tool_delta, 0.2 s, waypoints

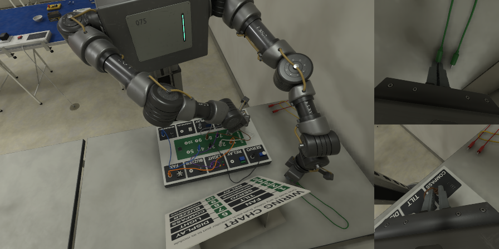R 189 754 561, 23 73 65, 94 0 -33, 11. L 378 817 282, 0 100 0, -73 0 -68, 3. Base. Camera 831, -5 82 57, 100 6 0

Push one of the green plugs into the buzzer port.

R486500514500500500489 L501500499500500500497 B500500501
